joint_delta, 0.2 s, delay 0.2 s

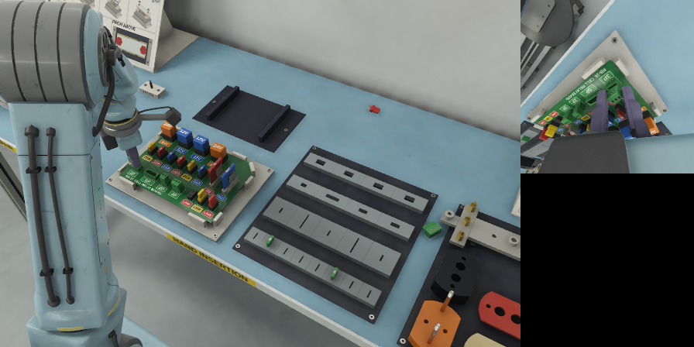R joints -15 21 25 117 -25 52 -118, 399 245 52, -1 0 -100, 47 88 0, 20. Torso joints 425. Camera 12 -327 703, 55 39 -74, 53 -84 -5

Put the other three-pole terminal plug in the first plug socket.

R495503496506495488512480
